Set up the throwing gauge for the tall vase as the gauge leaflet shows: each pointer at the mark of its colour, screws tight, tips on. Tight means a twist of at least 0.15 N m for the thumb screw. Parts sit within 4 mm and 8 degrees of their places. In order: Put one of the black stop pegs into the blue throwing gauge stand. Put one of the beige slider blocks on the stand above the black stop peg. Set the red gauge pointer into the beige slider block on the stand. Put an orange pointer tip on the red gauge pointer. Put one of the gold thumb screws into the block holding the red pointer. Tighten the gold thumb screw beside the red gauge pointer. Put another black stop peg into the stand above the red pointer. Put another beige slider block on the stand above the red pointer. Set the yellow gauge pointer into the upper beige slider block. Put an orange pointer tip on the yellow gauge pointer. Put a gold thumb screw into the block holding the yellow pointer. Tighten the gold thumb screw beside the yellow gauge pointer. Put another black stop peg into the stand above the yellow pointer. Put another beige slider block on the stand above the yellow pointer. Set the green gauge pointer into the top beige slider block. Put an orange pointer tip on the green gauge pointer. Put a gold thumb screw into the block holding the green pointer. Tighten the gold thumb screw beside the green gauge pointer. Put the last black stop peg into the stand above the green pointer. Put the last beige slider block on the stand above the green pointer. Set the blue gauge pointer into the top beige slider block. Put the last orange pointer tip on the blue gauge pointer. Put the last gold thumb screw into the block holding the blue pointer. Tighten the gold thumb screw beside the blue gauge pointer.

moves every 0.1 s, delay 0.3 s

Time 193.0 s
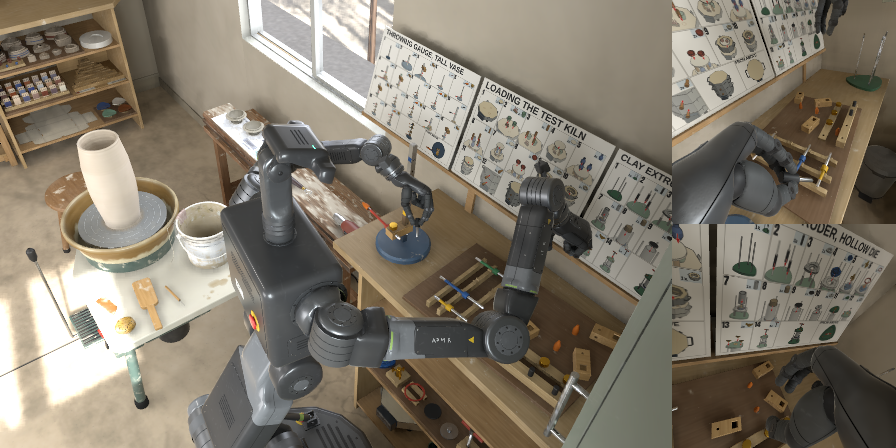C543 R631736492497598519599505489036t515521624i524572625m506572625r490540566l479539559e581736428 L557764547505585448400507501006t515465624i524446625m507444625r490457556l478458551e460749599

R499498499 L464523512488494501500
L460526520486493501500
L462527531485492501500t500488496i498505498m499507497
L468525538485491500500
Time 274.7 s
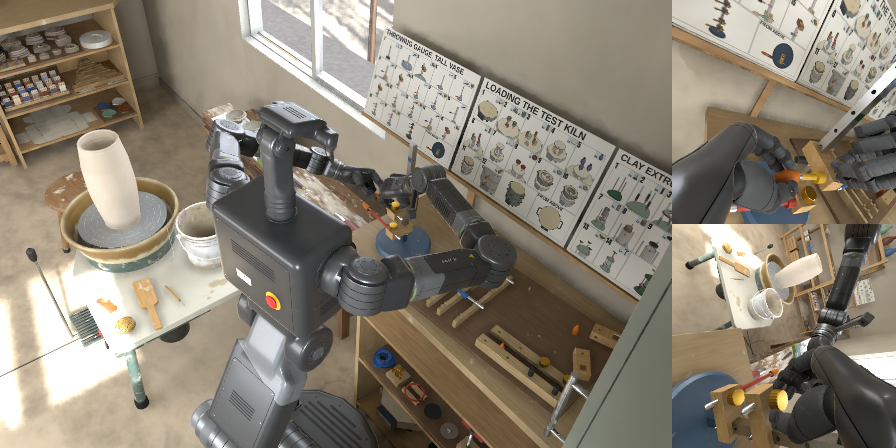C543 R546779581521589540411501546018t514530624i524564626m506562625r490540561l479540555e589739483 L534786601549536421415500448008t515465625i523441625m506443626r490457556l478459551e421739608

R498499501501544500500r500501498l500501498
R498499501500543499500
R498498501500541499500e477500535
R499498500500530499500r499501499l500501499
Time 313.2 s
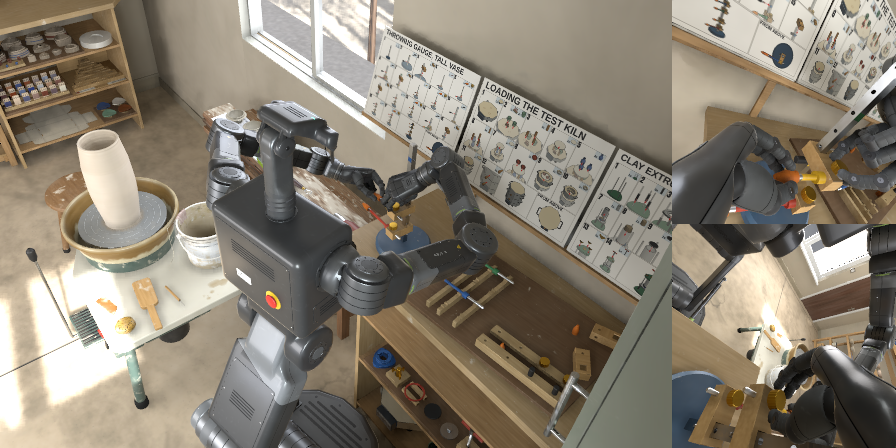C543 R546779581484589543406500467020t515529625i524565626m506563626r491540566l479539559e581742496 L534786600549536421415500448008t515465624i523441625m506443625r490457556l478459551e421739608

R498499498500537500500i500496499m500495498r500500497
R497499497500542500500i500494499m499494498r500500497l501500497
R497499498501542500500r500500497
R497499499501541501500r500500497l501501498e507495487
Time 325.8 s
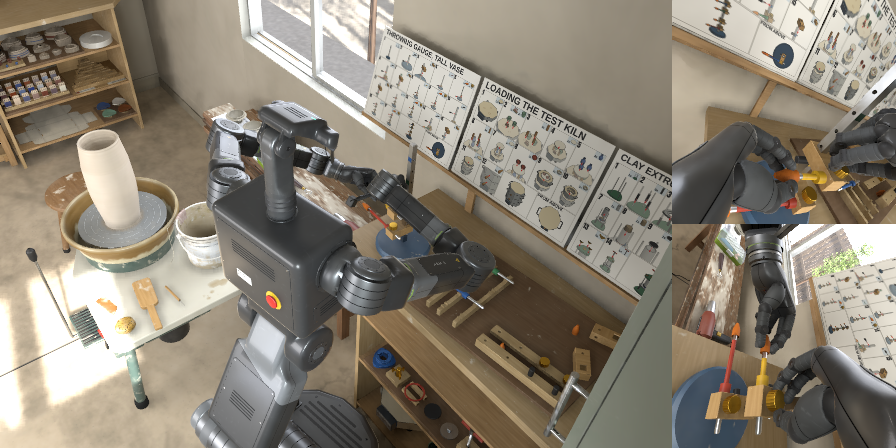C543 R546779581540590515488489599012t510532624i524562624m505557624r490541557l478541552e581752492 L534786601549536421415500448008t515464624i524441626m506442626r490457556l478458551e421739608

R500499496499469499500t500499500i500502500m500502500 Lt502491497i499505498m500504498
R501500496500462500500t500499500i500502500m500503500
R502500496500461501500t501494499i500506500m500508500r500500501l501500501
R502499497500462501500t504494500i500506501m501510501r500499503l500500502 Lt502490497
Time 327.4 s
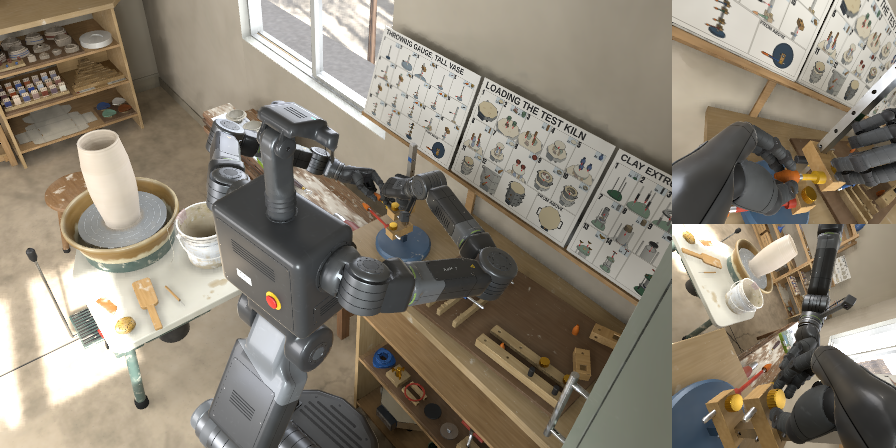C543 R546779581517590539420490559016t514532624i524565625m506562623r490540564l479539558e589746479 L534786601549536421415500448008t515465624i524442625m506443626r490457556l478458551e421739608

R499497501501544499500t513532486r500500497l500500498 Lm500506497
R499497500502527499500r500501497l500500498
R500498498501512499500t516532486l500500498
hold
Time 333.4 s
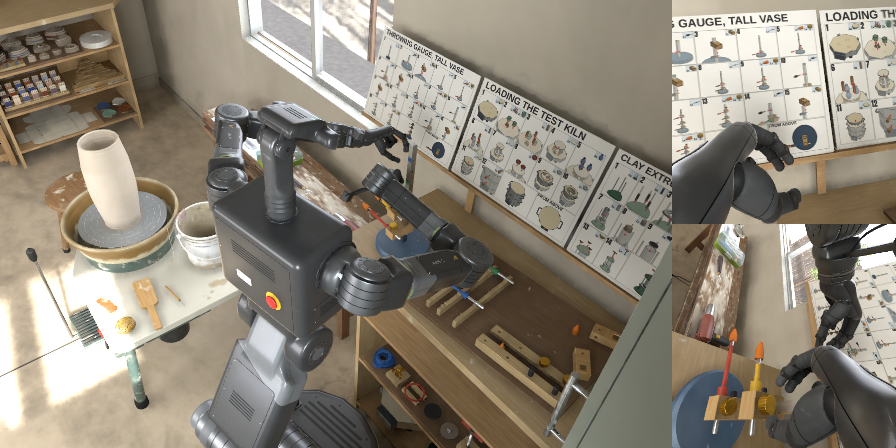C543 R543773580541590514489490599036t515521624i523572626m506572625r490540566l479539559e579751494 L552762622569570482437544436028t515475625i524432625m507432626r490460566l479461560e427728611

L490502498499503503500e494518496
L490501496500504502500e493515496
L490500496500504502500e494514496
L492499496500504502500e495512496
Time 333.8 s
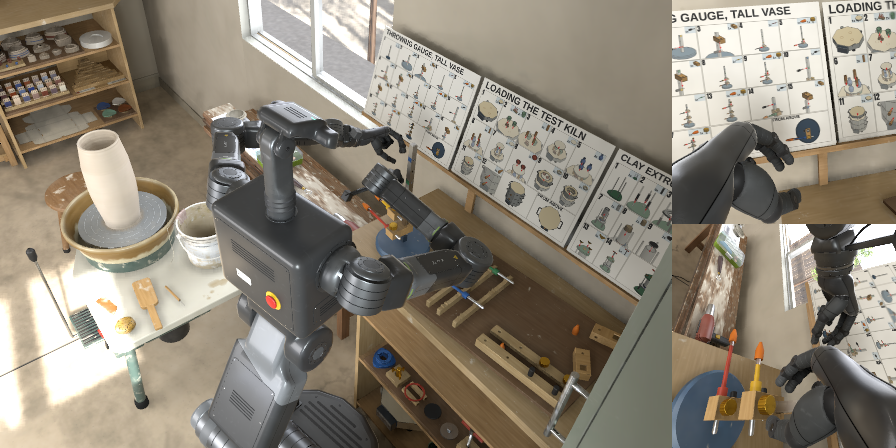C543 R543773580541590514489490599036t515521624i523572626m506572625r490540566l479539559e579751494 L549763622565573480435541436028t515475625i524432625m507432626r490460566l479461560e424737609

L493499496500503501500e496509497
L495499497500502500500e497506498
Le498503499
L500499498500501500500
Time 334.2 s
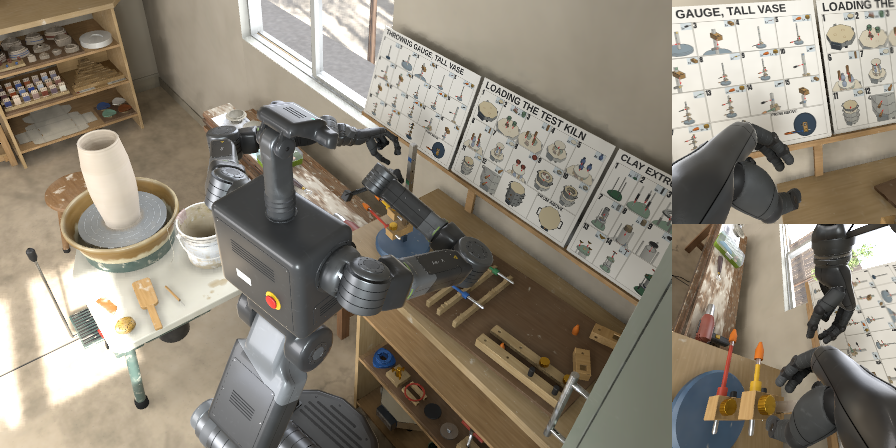C543 R543773580541590514489490599036t515521624i523572626m506572625r490540566l479539559e579751494 L545764621562575477430539439028t515475625i524432625m507432626r490460566l479461560e421743607

hold
hold
R499490489500503498500 L492496487501501503500t500499500m499501500
R500482478501505496500 L485494475501503507500
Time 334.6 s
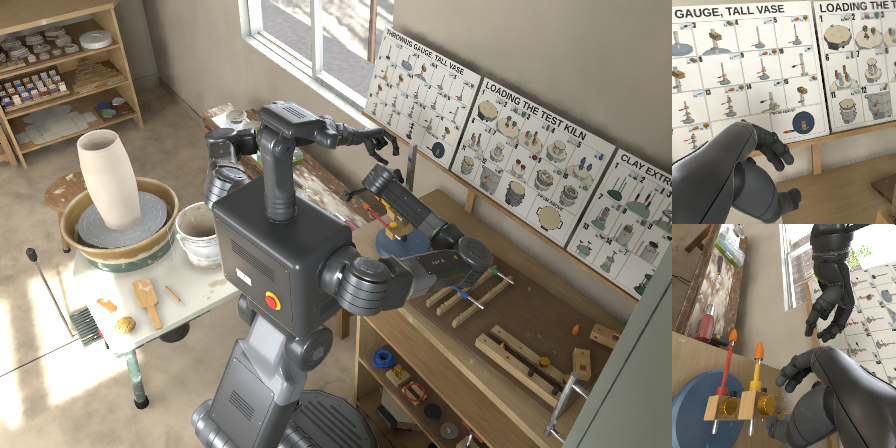C543 R543773580541590514489490599036t515521624i523572626m506572625r490540566l479539559e580751494 L544764621562575475429539441028t515475625i524432625m507432626r490460566l479461560e419745607

R511484465501506494500 L480492462502504509500
R525495458501507493500 L480494453503505510500
R537506459500508493500 L485496448503505511500
R543513463500509493500e519502459 L491499444503506511500
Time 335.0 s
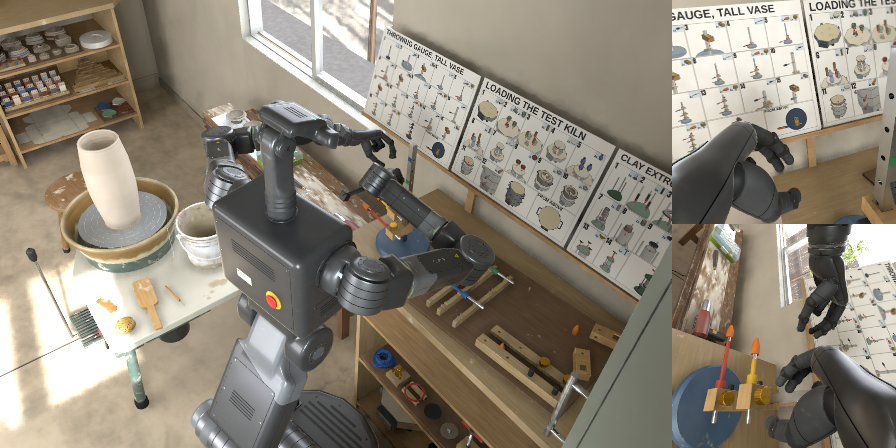C543 R543769575545589513493489599036t515521624i523572626m506572625r490540566l479539559e580750494 L540763615556579475426535443027t515474625i524432625m506433626r490460566l479461560e417743607

R547517469500509493500e516502458 L497502444504506510500
R547519473501509493500e513503458 L502505444505506510500
R547521475501509493500e510504458 L508508445506505510500
R548521477501509493500 L515512446507505509500
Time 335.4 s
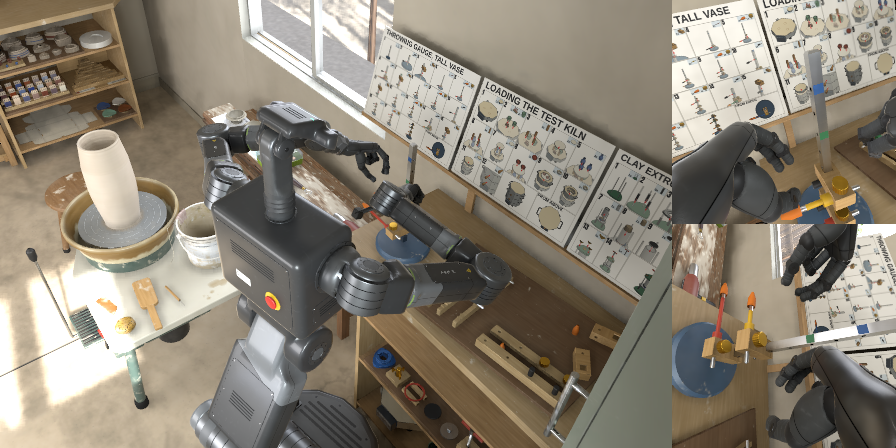C543 R559771559554583508503488599036t515521624i523572626m506572625r490540566l479539559e587750480 L533762594543587475417526450027t515474625i524432625m506433626r490460566l479461560e415741607

R549521477500509493500 L523516450508506508500
R549521478500509493500 L529520456510506507500
R549521478501509493500 L535524464512506507500e565508492
R547521478501509493500 L539527472513505506500e562506487
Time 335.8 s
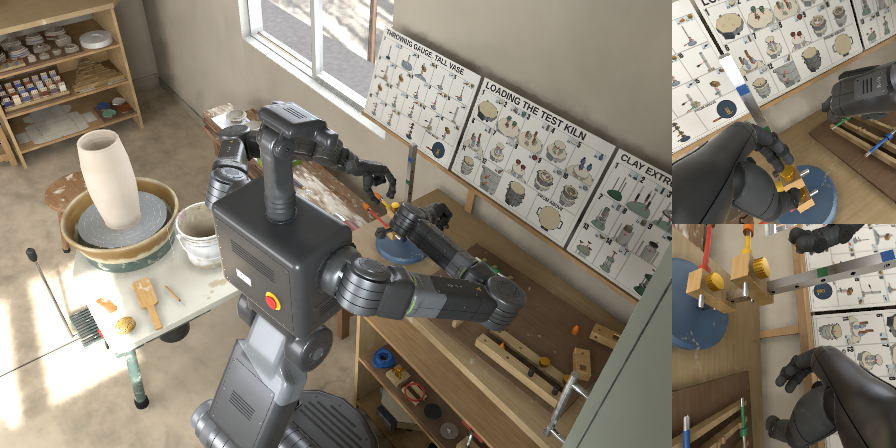C543 R576779550562578502513487598036t515521624i523572626m506572625r490540566l479539559e592752463 L535766575531593480412520457027t515474625i524432625m506433626r490460566l479461560e429743608

R546520477501509494500 L542528484515505505500
R547520476501508494500e499497474 L543530493516506504500
R545519476500508494500e499497476 L542530505516507504500
R542517476500507494500e498498480 L540530514516507503500
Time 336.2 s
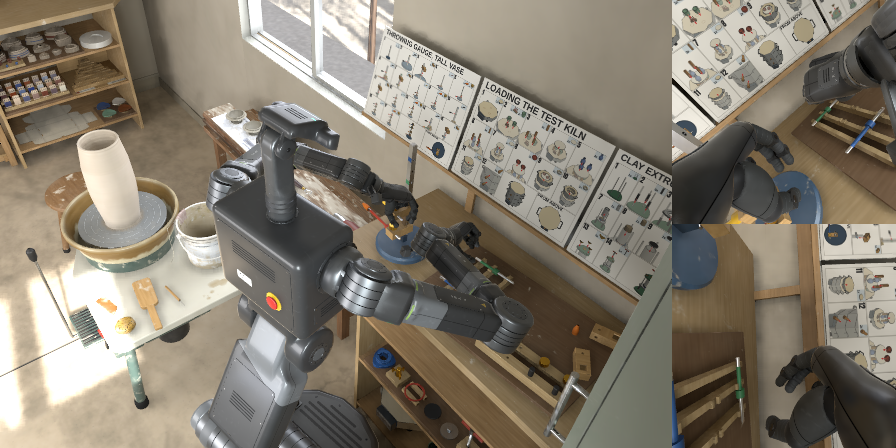C543 R599789539570571493526484595036t515521624i523572626m506572625r490540566l479539559e592753449 L551778559519598495407517469027t515474625i524432625m506433626r490460566l479461560e455747605

R534514479500506495500e498499484 L537528522516506502500
R526511484500504496500 L532526526515506502500
R513504492 L524520526513506501500
R504501497500501499500 L517515522510504500500
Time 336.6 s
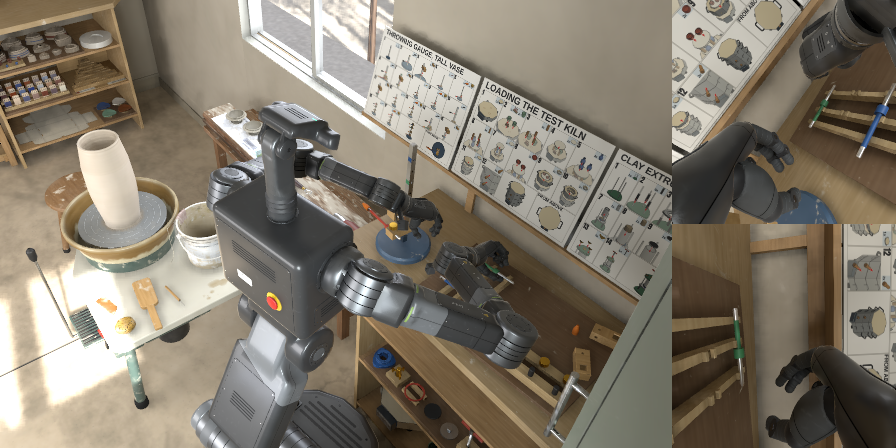C543 R618797529574566485534482592036t515521624i523572626m506572625r490540566l479539559e591752439 L569791562514598517403517482027t515474625i524432625m506433626r490460566l479461560e472748598

R498498500 L508508514506502500500
L501502506502501500500
hold
hold
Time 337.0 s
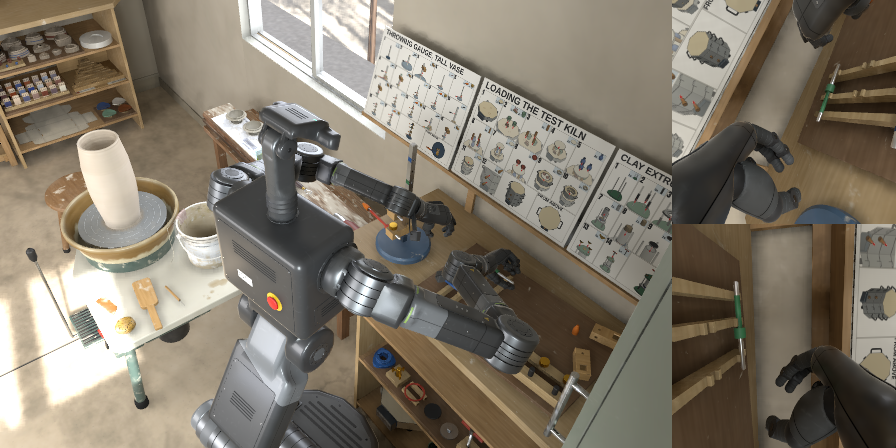C543 R623799525575564483537481591036t515521624i523572626m506572625r490540566l479539559e591752436 L578798571514594531402517490027t515474625i524432625m506433626r490460566l479461560e479749594

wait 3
R498499501 L498499501
R497498502
L498499501
hold
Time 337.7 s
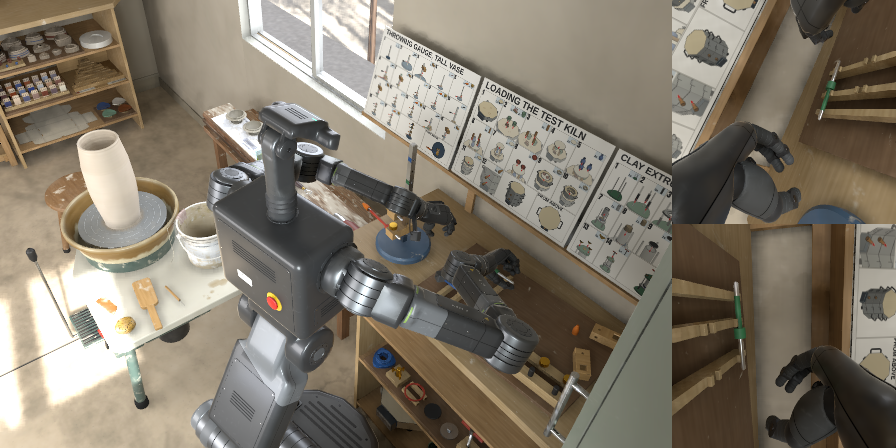C543 R623799525575564483537481591036t515521624i523572626m506572625r490540566l479539559e591752436 L579799573514594532402517492027t515474625i524432625m506433626r490460566l479461560e479749594

R499499500
hold
B500500498
B498498491
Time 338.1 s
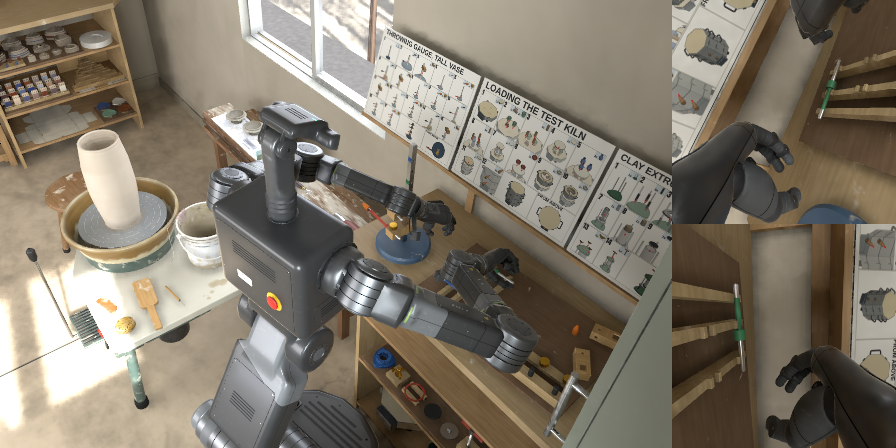C543 R623799526575564483537481591036t515521624i523572626m506572625r490540566l479539559e591752436 L579799573514594532402517492027t515474625i524432625m506433626r490460566l479461560e479749594

B496496479
B493493466
B491491456
B489490446
B488489438
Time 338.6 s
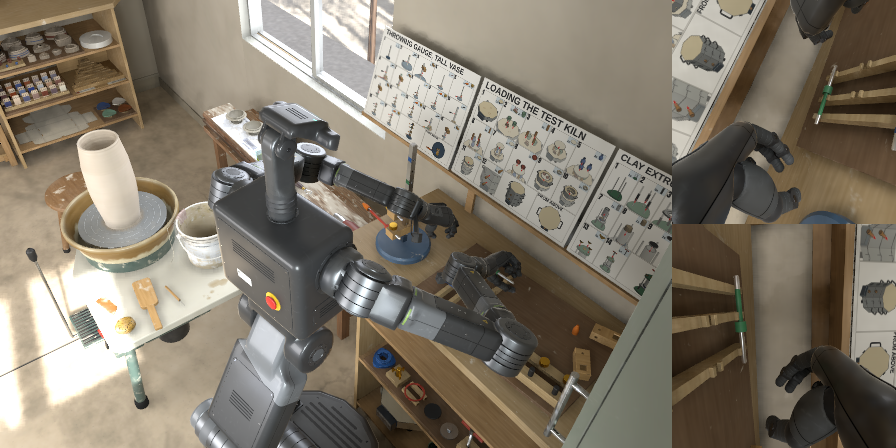C543 R624799521575564481540481590036t515521624i523572626m506572625r490540566l479539559e589752432 L581799569515594532402517495027t515474625i524432625m506433626r490460566l479461560e482749593

B487487432
B485486426
B484486424
B485486425
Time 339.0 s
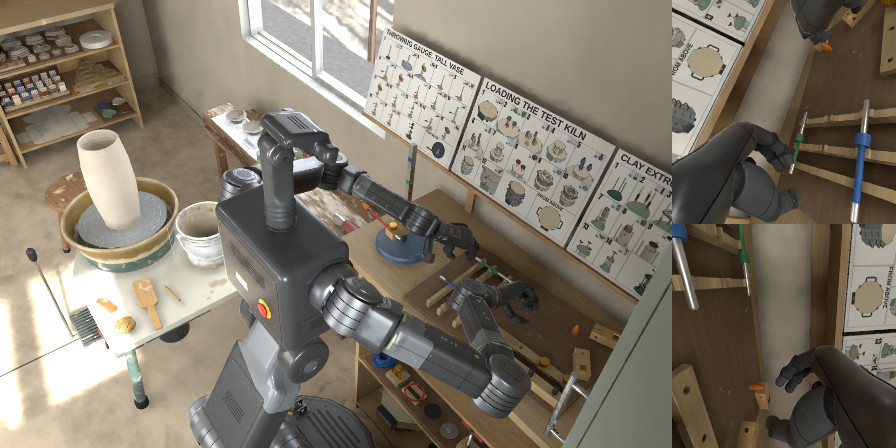C543 R627799489570564469553481582036t515521624i523572626m506572625r490540566l479539559e578752407 L592799544520594529402517510027t515474625i524432625m506433626r490460566l479461560e498749584

B486487428
B486488432
L499500503 B487488436
B489489445
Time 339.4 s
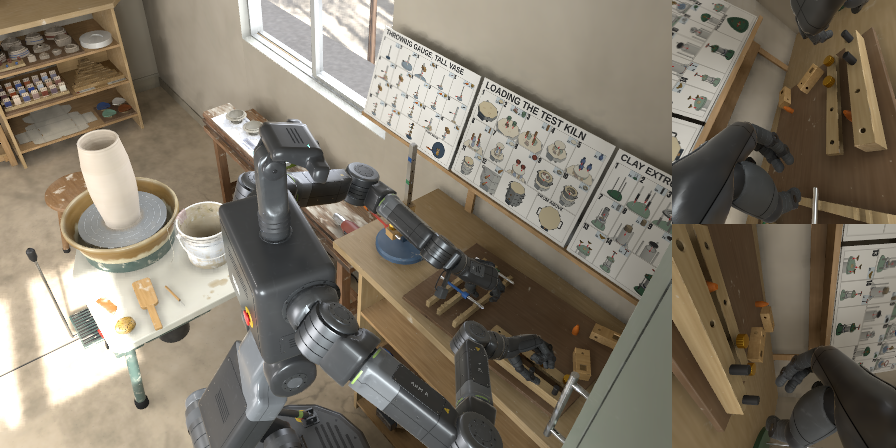C543 R622799445562564454571481568036t515521624i523572626m506572625r490540566l479539559e556752376 L601799506526594524407517533027t515474625i524432625m506433626r490460566l479461560e519749566

B491491454
B493494466
B496496477
B498498490
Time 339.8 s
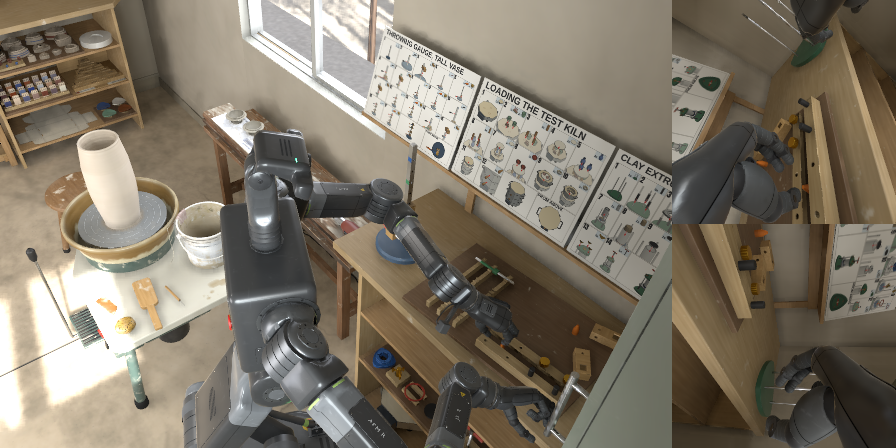C543 R611799409552564443583481553036t515521624i523572626m506572625r490540566l479539559e533752355 L602799473530594518415517550027t515474625i524432625m506433626r490460566l479461560e533749548

hold
hold
hold
hold
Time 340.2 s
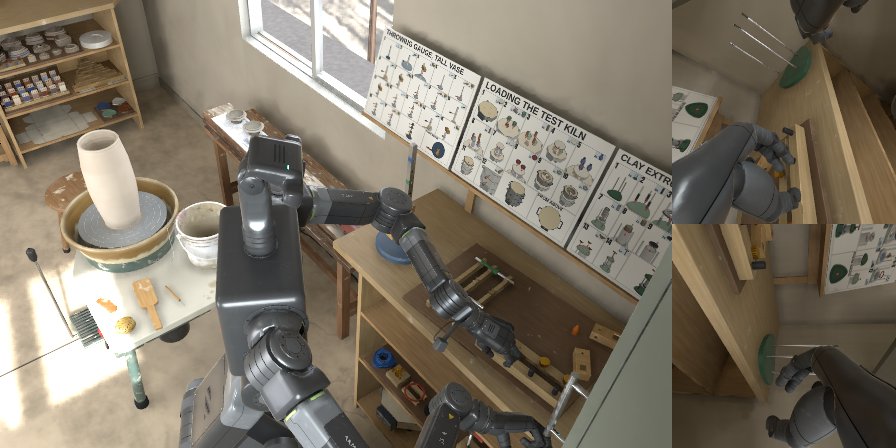C543 R604799396547564439586480547036t515521624i523572626m506572625r490540566l479539559e523752348 L600799461531594516419517556027t515474625i524432625m506433626r490460566l479461560e537749541

hold
hold
hold
L513500500504502501500
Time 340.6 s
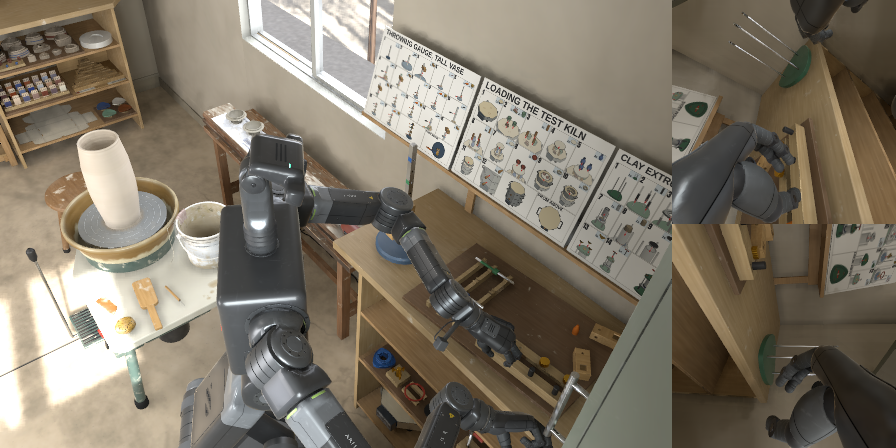C543 R605799397547564439586481547036t515521624i523572626m506572625r490540566l479539559e523752348 L601799461531594516419517556027t515474625i524432625m506433626r490460566l479461560e537749541

L528501498508505501500
L539502495512507501500
L543503495513508501500
L537506497512508501500
